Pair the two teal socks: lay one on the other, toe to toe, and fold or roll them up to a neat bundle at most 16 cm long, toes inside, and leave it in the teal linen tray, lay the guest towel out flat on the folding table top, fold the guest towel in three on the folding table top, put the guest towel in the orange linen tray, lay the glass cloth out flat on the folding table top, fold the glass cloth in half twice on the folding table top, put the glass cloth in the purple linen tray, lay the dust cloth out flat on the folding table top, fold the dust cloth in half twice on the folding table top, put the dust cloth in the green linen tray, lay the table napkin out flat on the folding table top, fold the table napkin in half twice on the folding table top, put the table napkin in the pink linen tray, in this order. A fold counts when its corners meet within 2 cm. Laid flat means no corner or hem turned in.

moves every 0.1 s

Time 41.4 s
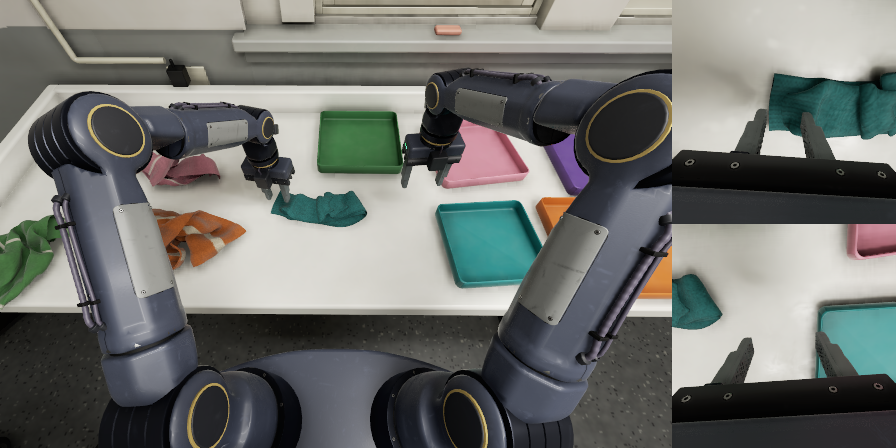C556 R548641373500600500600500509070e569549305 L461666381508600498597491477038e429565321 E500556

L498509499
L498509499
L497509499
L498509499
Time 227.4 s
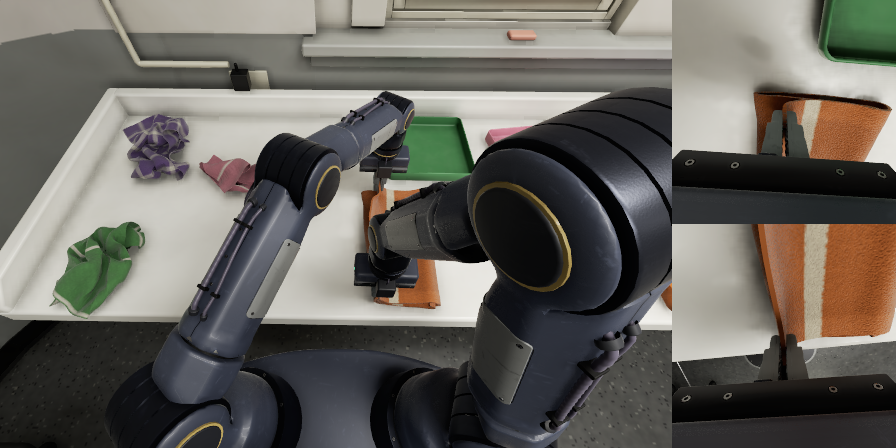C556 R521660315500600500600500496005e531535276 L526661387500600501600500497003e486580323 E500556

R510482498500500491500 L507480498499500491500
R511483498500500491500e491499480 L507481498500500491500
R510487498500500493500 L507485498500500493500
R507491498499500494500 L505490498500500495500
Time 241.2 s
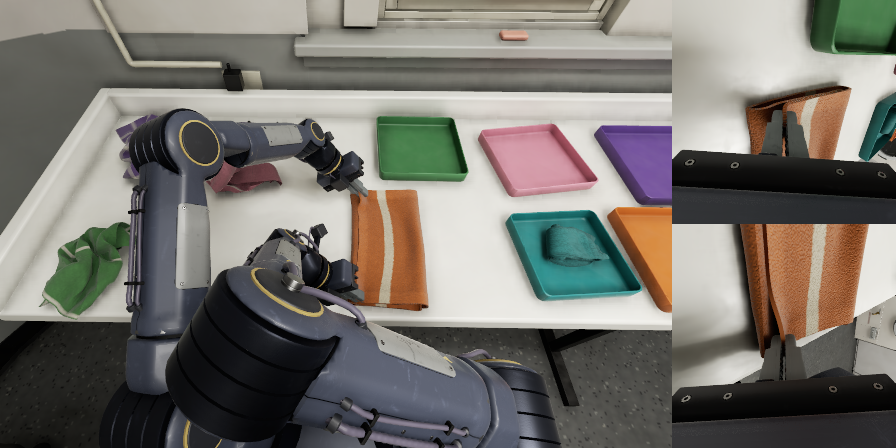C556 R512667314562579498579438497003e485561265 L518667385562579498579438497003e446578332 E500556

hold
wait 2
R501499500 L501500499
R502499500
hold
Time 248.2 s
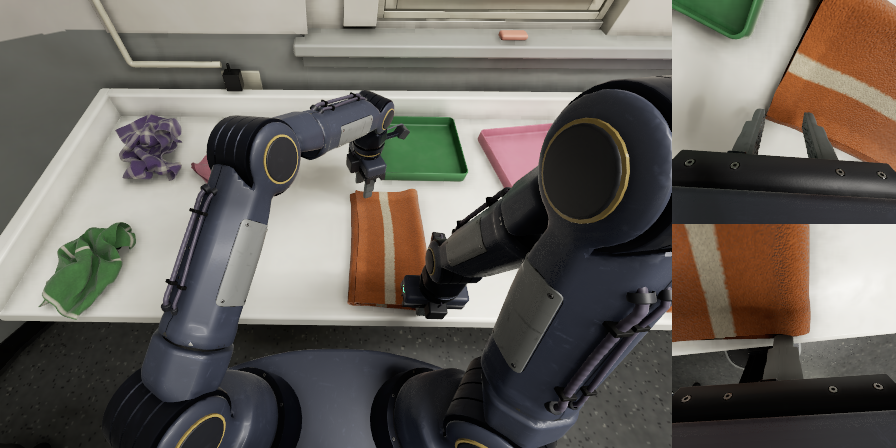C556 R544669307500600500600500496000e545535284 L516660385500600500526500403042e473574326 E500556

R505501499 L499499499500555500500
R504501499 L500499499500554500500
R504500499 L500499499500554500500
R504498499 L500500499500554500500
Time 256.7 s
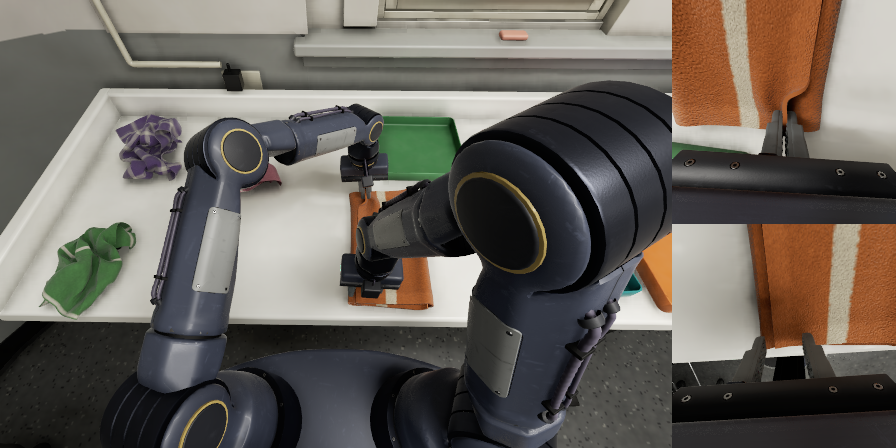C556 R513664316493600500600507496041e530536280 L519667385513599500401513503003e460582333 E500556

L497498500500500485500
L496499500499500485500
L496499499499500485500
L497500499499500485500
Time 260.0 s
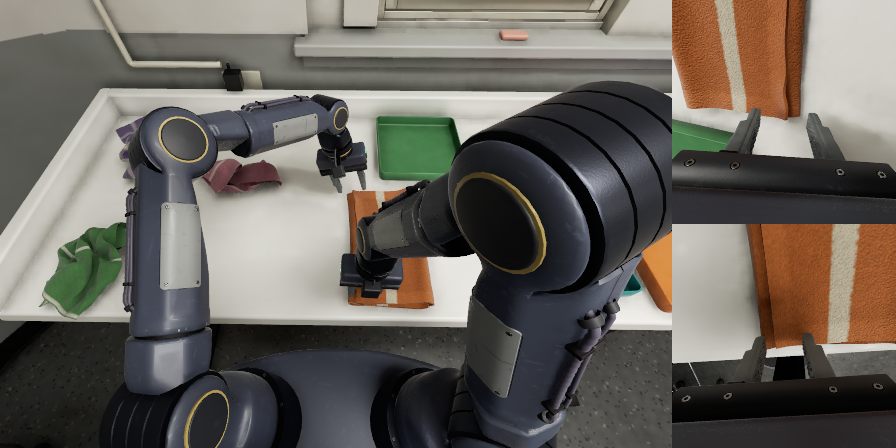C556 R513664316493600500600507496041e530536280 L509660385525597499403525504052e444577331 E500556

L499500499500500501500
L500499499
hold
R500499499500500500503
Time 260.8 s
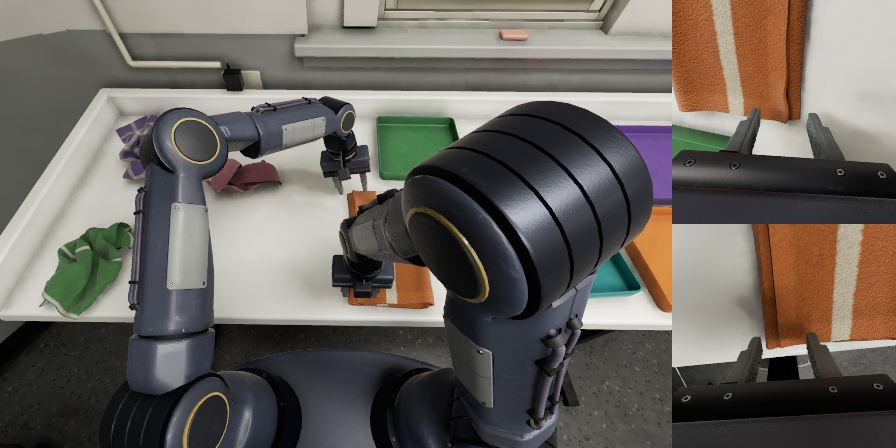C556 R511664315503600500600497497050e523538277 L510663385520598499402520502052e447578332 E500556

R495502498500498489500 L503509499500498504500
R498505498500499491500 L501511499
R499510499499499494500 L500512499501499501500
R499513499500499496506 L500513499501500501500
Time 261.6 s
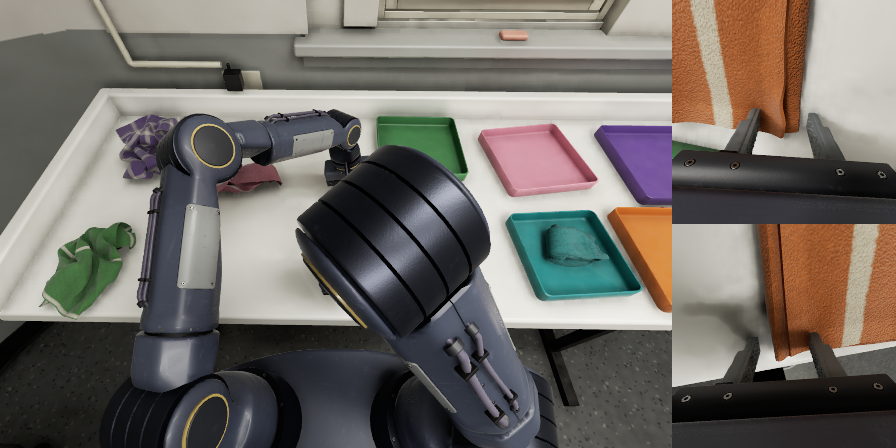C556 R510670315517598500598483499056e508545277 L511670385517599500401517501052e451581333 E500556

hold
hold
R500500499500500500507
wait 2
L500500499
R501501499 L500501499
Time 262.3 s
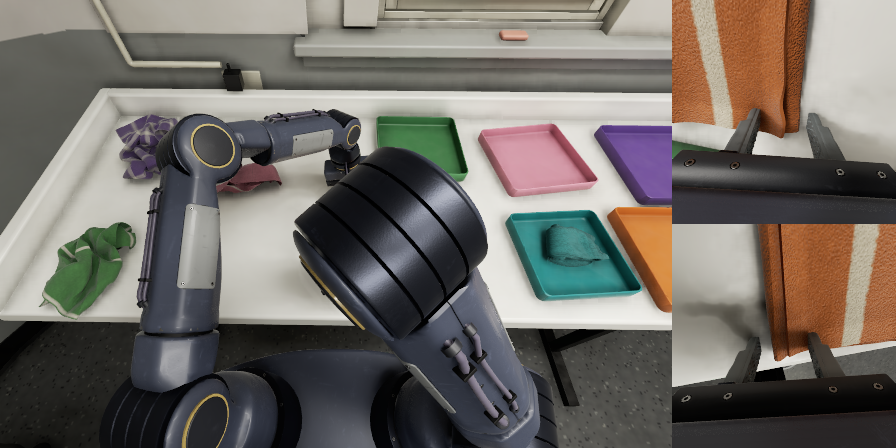C556 R510670315518598500598482499053e507545277 L511670385517599500401517501052e451581333 E500556

L501502499
hold
R500501499 L501501499
L500501499
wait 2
R501501499500500500494 L501502499500500500494
R502501499 L502502499500500499500
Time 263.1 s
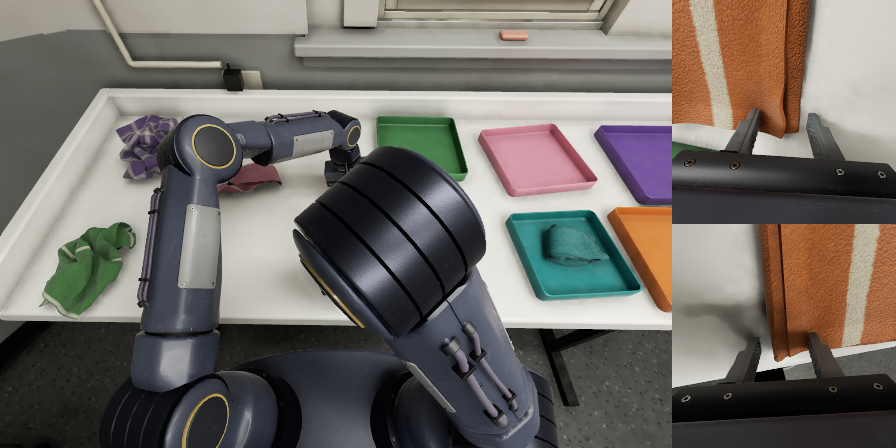C556 R510671315518598500598482499053e507545277 L511671385517599500401517501052e451582334 E500556

R504501499500499499492 L504502499500500498492
R505501499500499498500 L505501499500500497500
R504501500500500497492 L504501499500500497492
R504501500500500496500 L504501499500500496500
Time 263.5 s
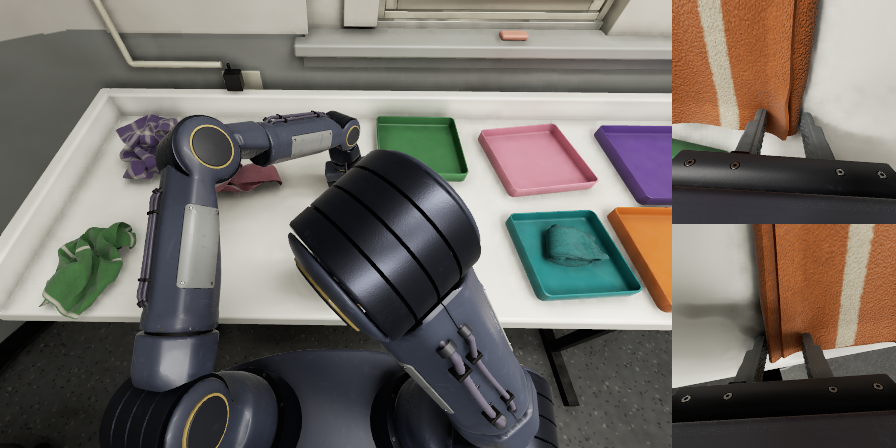C556 R511671315520598500598480499037e506546277 L513671385520598500402520501036e450582334 E500556

R503500499500500496492 L503501499499500496493
R504501499500500495500 L504501499500500495500
R504501499500500495493 L504501499500500495494
R504501499500500495500 L504502499500500495500
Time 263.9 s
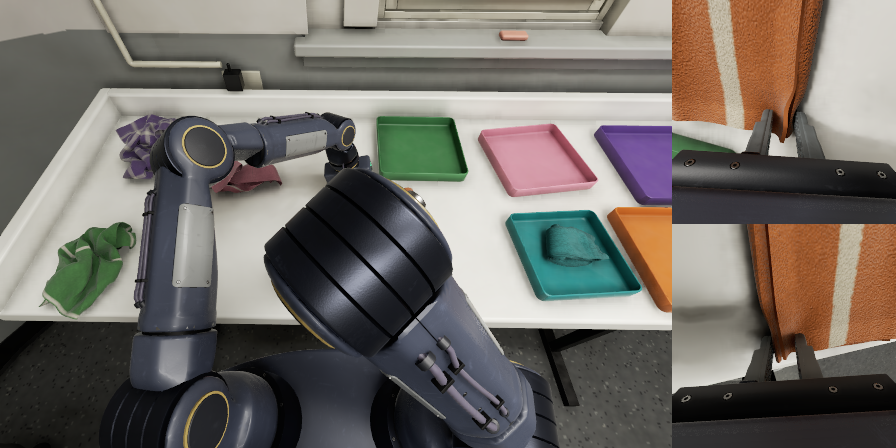C556 R513671315527596500596473500024e502548275 L514671385527596500404527501024e448583334 E500556

R505501499500500496494 L504501499500500496493
R505500499 L504501498
R505500499500500499492 L504502499500500499494
R505501499 L504501499
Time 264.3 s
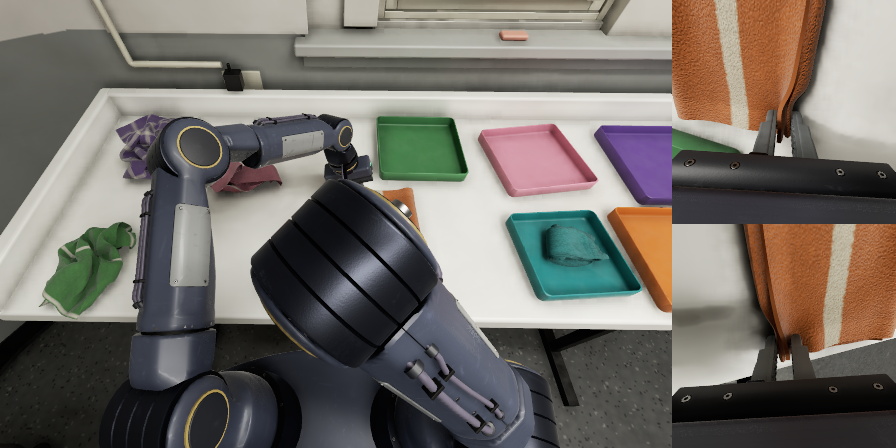C556 R514671315530595500595470500014e501548274 L515671385531595500405531501015e446584334 E500556

R504501499500500500494 L503502499500500500494
hold
R503502498 L501502499
R502502498 L501502499
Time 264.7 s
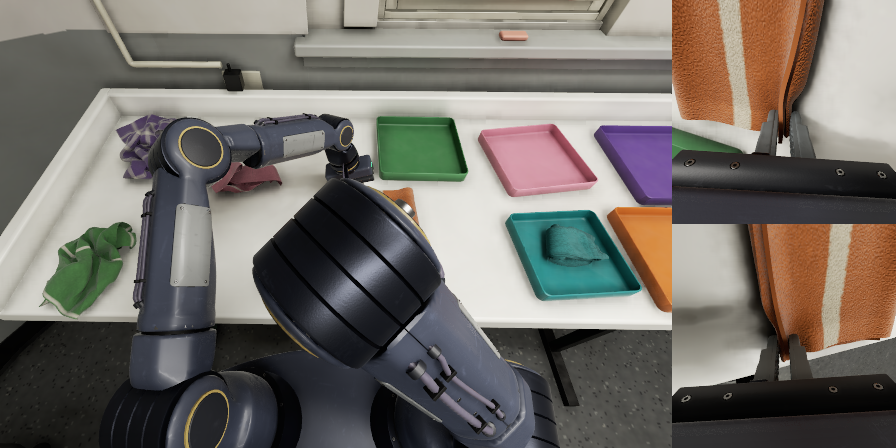C556 R515670316530595500595470500011e501548274 L516670386531595500405531501012e447584335 E500556

R502501499500501500496 L501502499500500501495
hold
hold
hold
R501502498500500500497 L500503499500500500496
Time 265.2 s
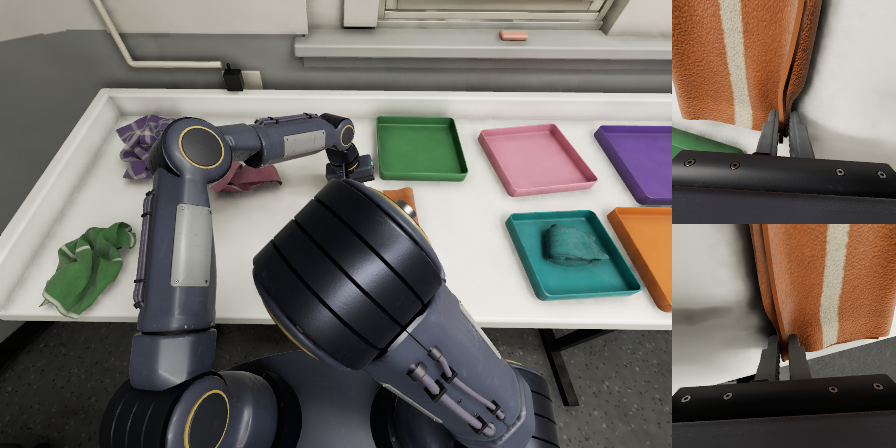C556 R515670316530595500595470499009e501548273 L516670386531595500405531501010e447584335 E500556

R501501498
R501501499499500500497 L500502499
R501502499499500500497
R500502499500500501497
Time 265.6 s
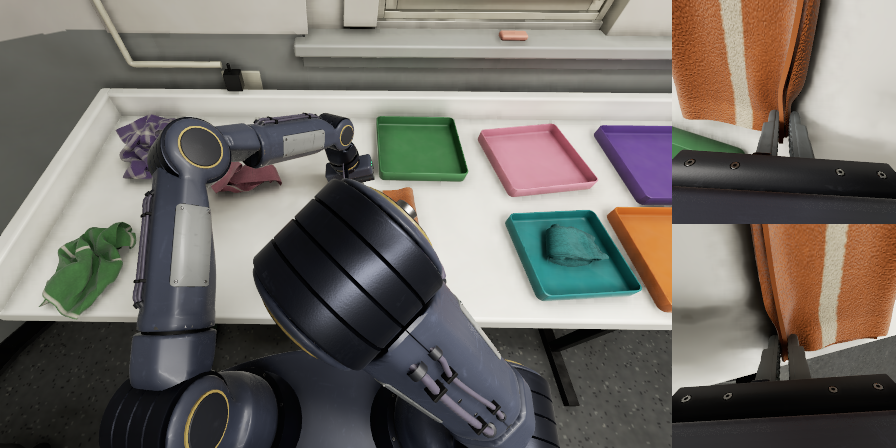C556 R515670315531595500595469499009e501548273 L516670386531595500405531501010e446584335 E500556

R500502499500500501497
hold
R500502499500500500497
hold
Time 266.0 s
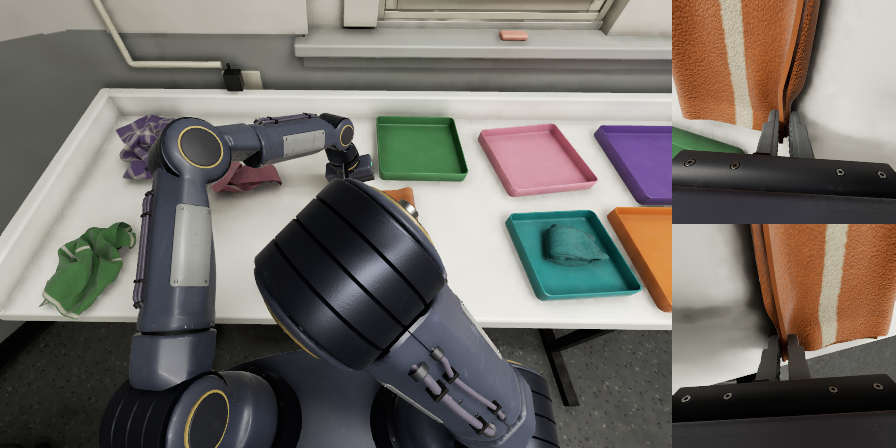C556 R515670315530595500595470499008e501548273 L516670386531595500405531501010e446584335 E500556

hold
R501499499 L501499499
R501494499 L501495498499500501500
R501489498500500502497 L502489498499500502500
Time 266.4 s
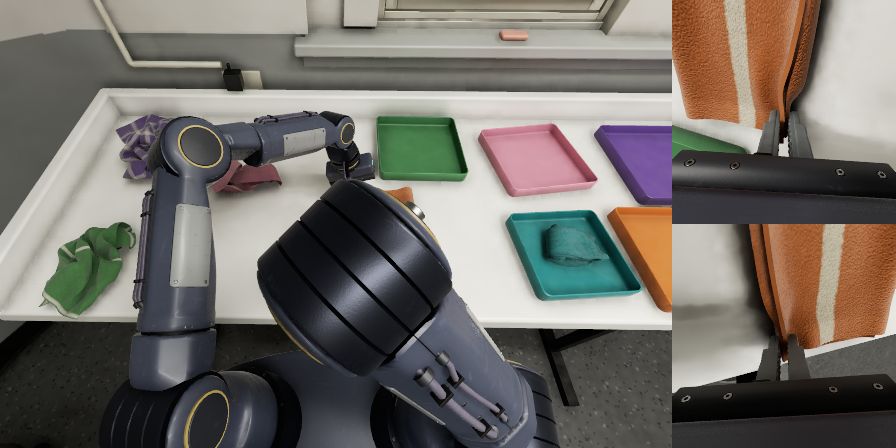C556 R515668315530595500595470499008e502547272 L516668385531595499405531501008e447583334 E500556

R502486498500500503500 L502486499500500503497
R504483498500500504500 L503483499501500504497
R504483499500500504500 L503483499500500505500
R504483500500500504500 L505483499500500505500
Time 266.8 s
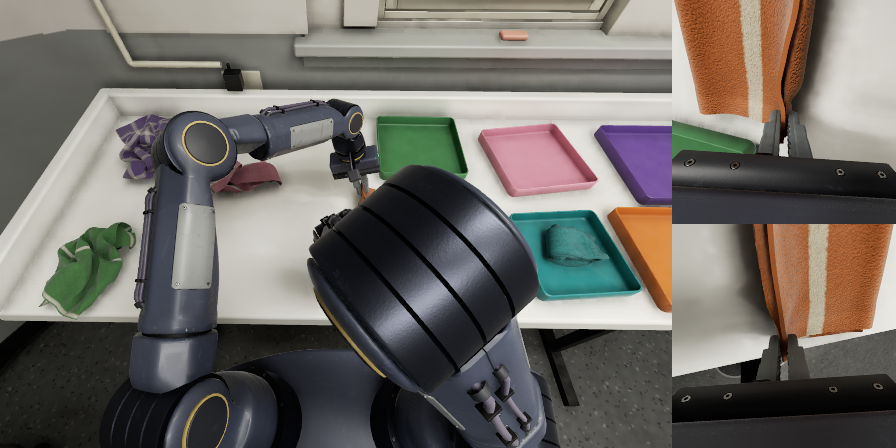C556 R516661315524597500597476499008e510542270 L517662385525597499403525501008e450580333 E500556

R505484499500500504500 L505484500500500505497
R505487499500500503500 L505486500500500504500
R504491499500500502500 L503490499
L502495499500500501500
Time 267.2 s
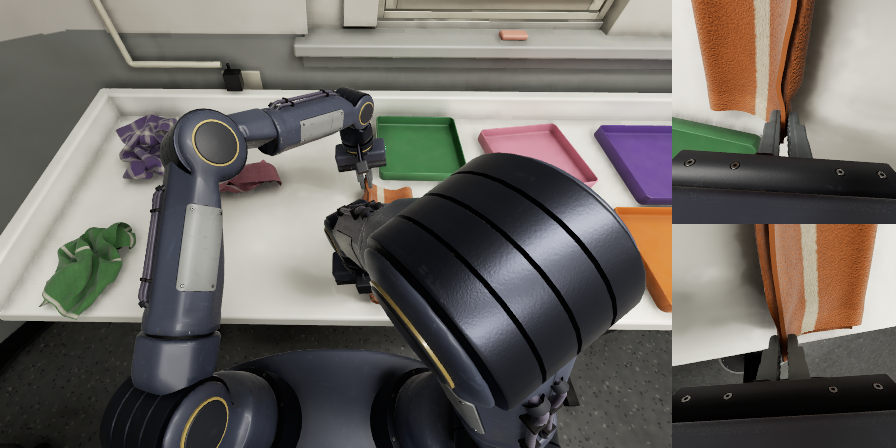C556 R518657315520598500598480499008e517538268 L519657385521598499402521501007e454578332 E500556

L500498499
hold
hold
hold
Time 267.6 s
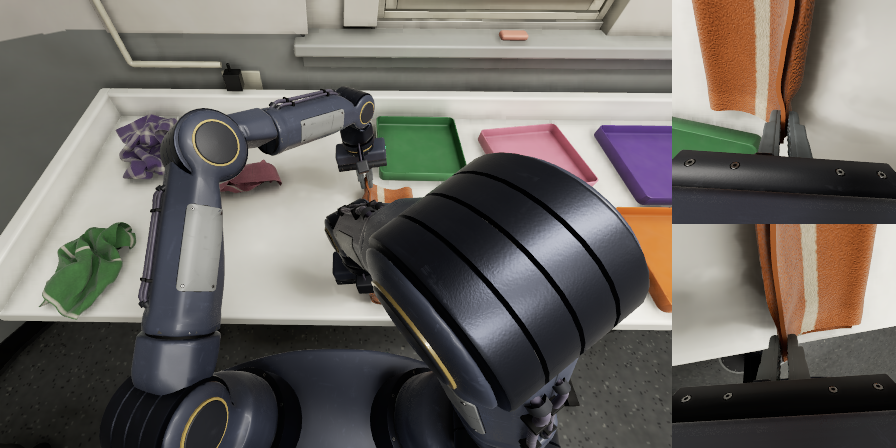C556 R518657315521598500598479499008e517538268 L519657385520598499402520501007e454578331 E500556

R500499499
hold
hold
R505491499500498501500 L501490499500498501500
R510482499500496501500 L501480499500496502500
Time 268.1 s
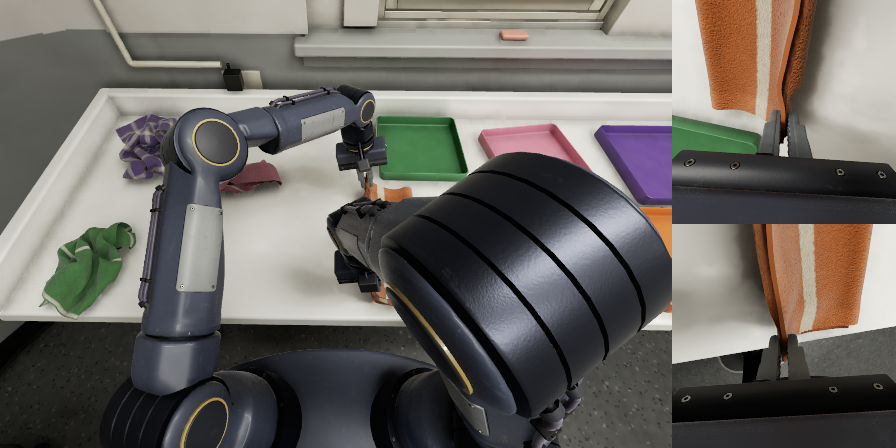C556 R518655315520598500598480500008e519537267 L519656385520598499402520500007e455577331 E500556

R516472499500494502500 L502470499501494502500
R519468499500493502500 L501466498501493502500
R520468500500491502500 L500466498500491502500
R521469500500490502500 L498467498500489502500
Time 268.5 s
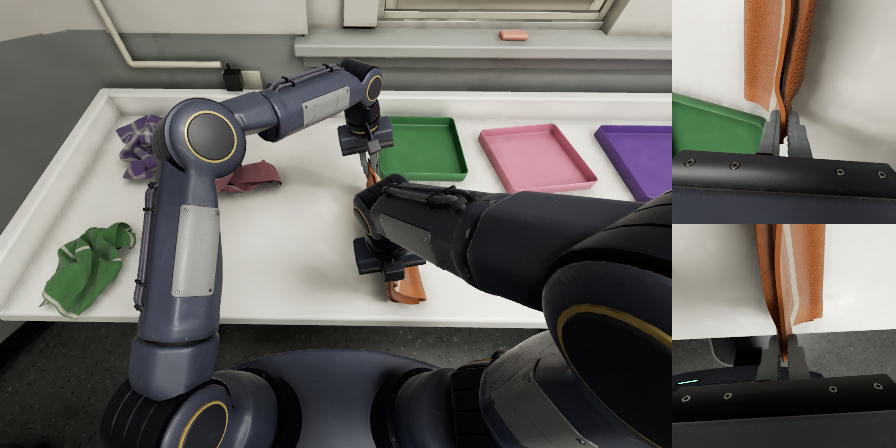C556 R526641316516599502598483512008e536532261 L519641385517599502402517488007e456571328 E500556

R521471502499488501500 L493471498500488502500
R521473503499486501500e543498490 L489473497500487502500
R520474505500485501500 L483475496499485502500
R518476506500485501500 L480476495499485502500
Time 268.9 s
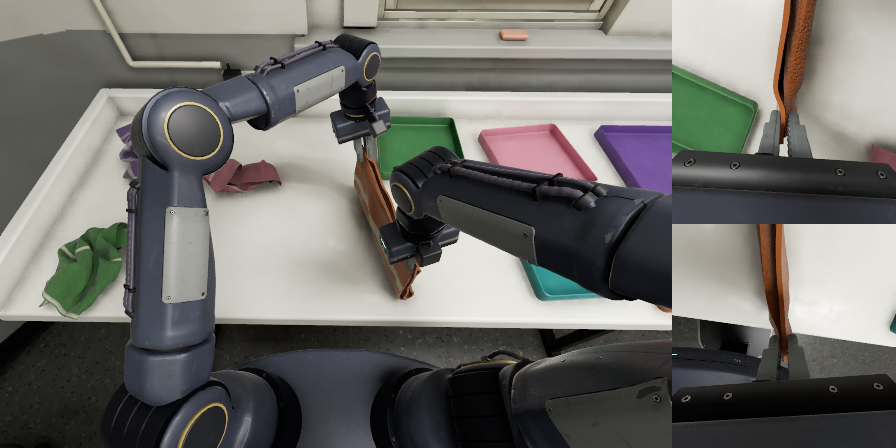C556 R535631317513599504594486530008e556531256 L514631384514599504406515470007e454564323 E500556

R514479508500486501500 L480479495499485502500
R511481509499485501500 L480481495499485502500
R509483510499485500500 L480483495499485501500
R508483511500485500500 L478483494500485501500
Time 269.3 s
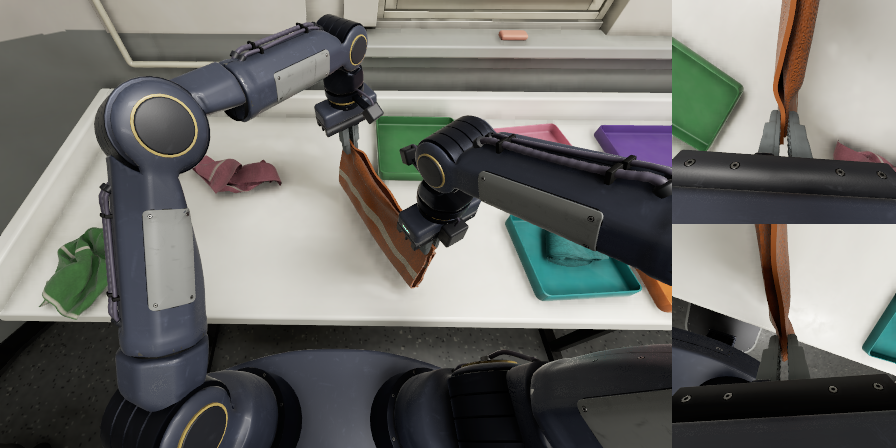C556 R539624321511599506587488547008e568532256 L507624382511599506413513452007e450558319 E500556

R507484512500485501500 L476484494500485501500
R506486513499486501500 L476486494499486501500
R504487515499485501500 L475486493499485501500
R502488515500485500500 L475487492499485501500
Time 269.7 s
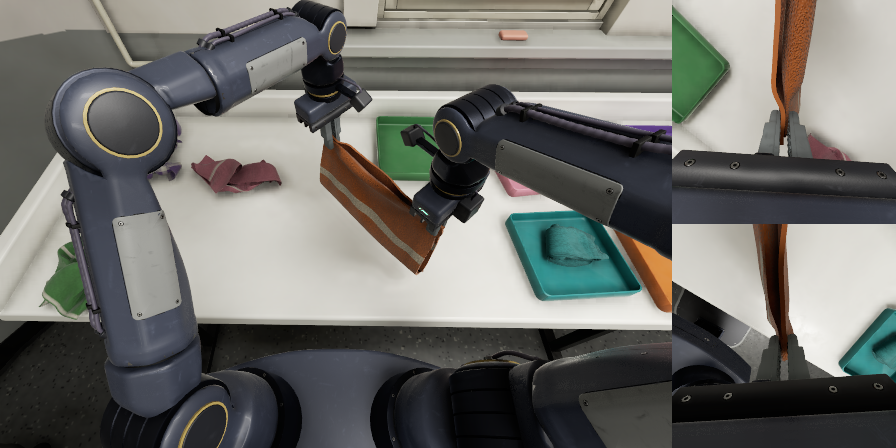C556 R542618327508599507576489565008e569533257 L497618380509599507425511435007e445553313 E500556

R501489515500485500500 L476488492499485501500
R500489516500485500500 L476489492499485501500
R498489518500485500500 L476490492499486501500
R497490519500485501500 L475489492500485501500
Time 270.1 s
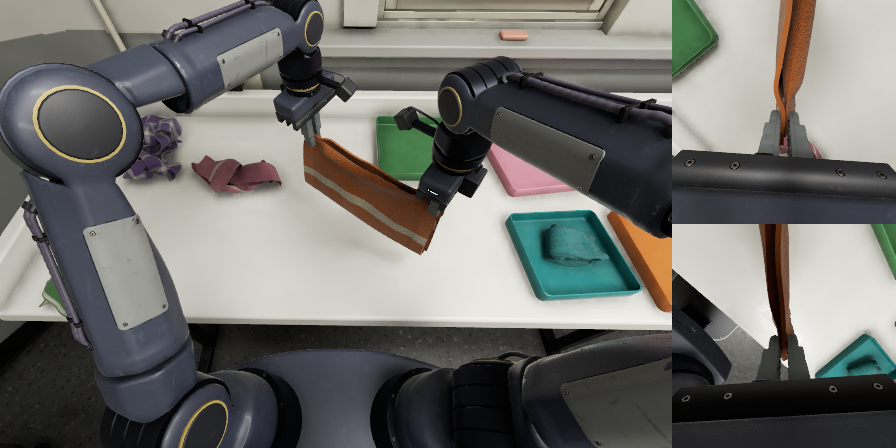C556 R542613335506599508558490581008e564532259 L486613377506600508442509419007e440548307 E500556

R495491521499485501500 L475490491500485501500
R495491521500485500500 L477491490499485500500
R494492522500485500500 L477492490499485500500
R493493522500485500500 L479493490499485500500
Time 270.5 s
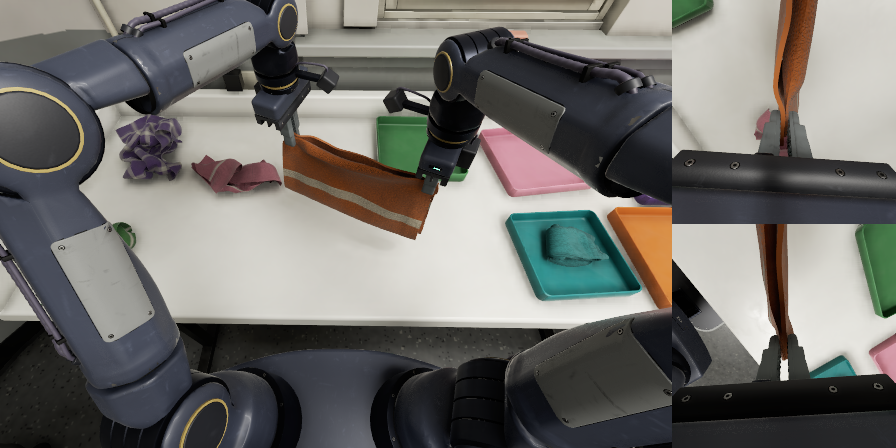C556 R540610345504600508540491591008e556531265 L476610373504600508460509409007e436545301 E500556

R494494523500485500500 L481494490500485501500
R494494523500485500500e482503519 L482495490500486501500
R494495522500486501500 L484495489500486500500
R492496522500486501500 L485496489499485500500
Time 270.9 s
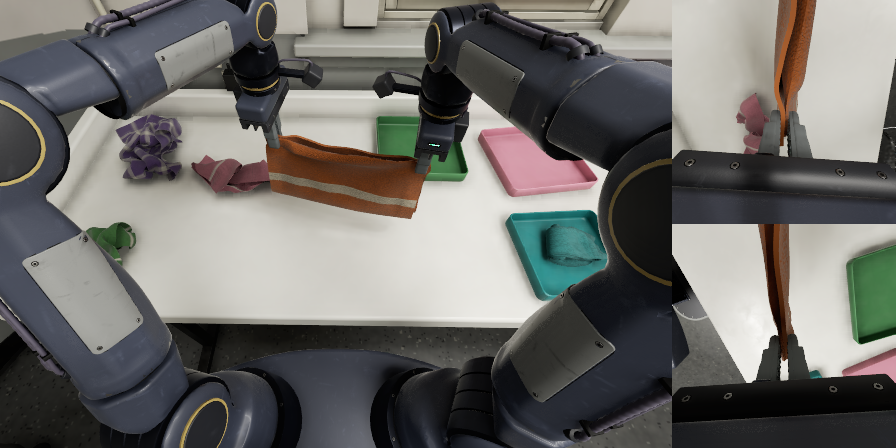C556 R537608353502600508523492597008e549532273 L470608370502600508477509403007e433542295 E500556

R492496523501485500500 L486496488500485500500
R492497523501485500500 L488497488500486500500
R493498518501488500500 L491497490500488500500
R496499513500492500500 L494498493500491500500
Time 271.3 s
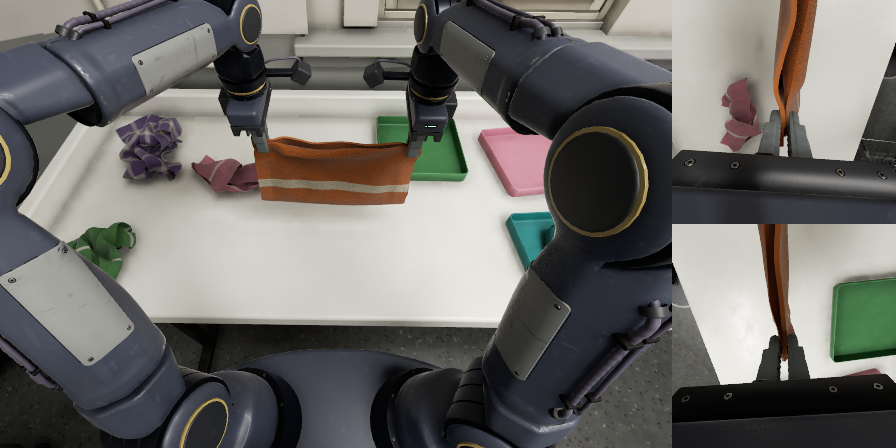C556 R534607364500600508502492600007e545534281 L465607365500600509498509400007e431540290 E500556

R498499506500496500500 L497499496
hold
hold
hold
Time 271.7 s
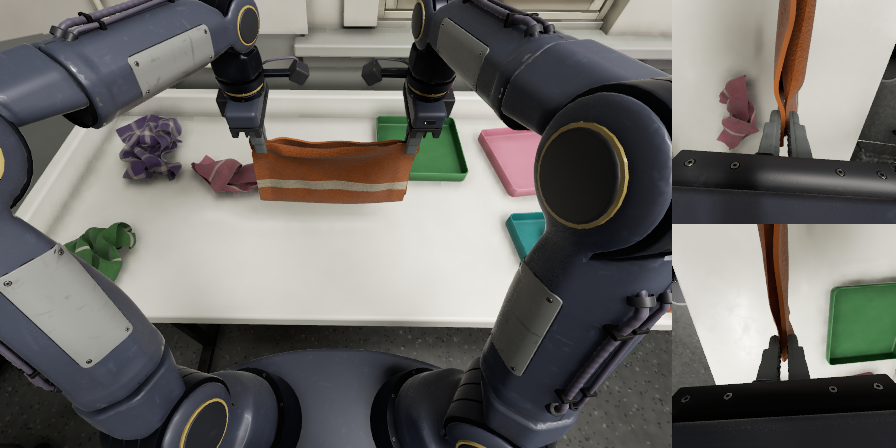C556 R534607365500600508500492600007e544535283 L464607365500600509500509400007e431539289 E500556

hold
hold
R501498498
L500499499500499500500
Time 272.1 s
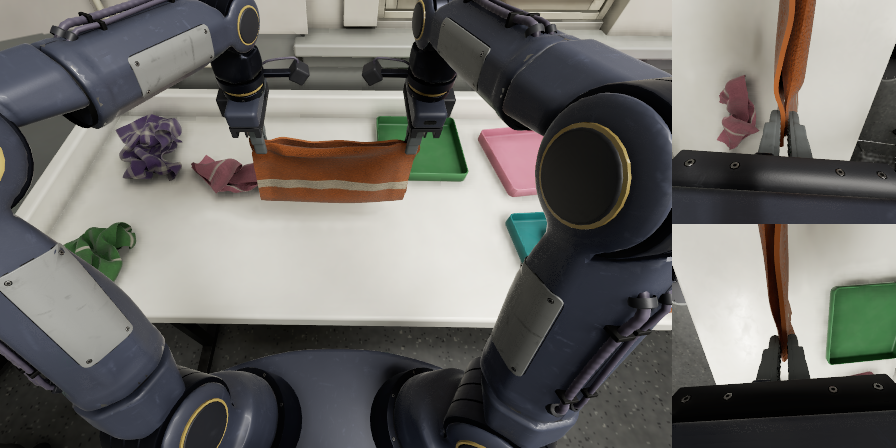C556 R534607365500600508500492600007e544535283 L464607365500600509500509400007e431539289 E500556

hold
hold
hold
hold
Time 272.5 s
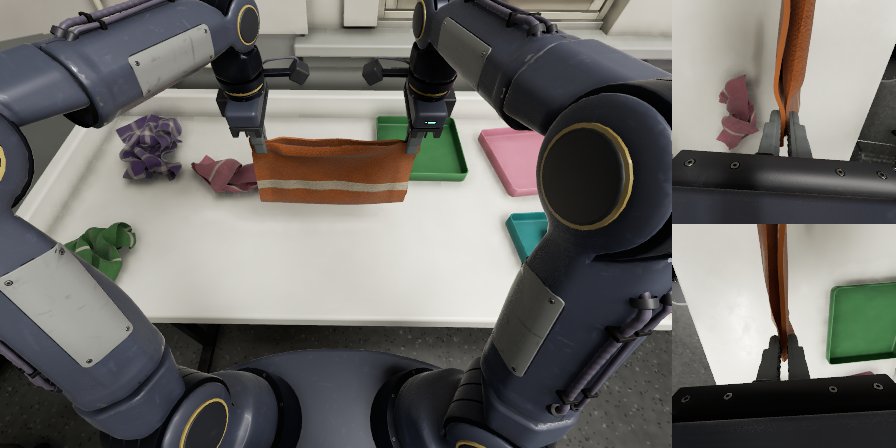C556 R534607364500600508500492600007e544535283 L464607365500600508501508400007e431539289 E500556

hold
hold
hold
hold
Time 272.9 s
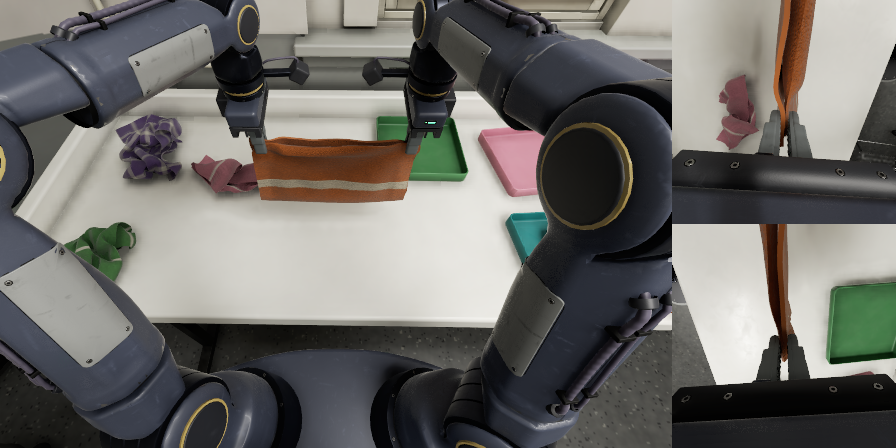C556 R534607364500600508500492600007e544535283 L464607365500600508501508400007e431539289 E500556

hold
hold
hold
hold
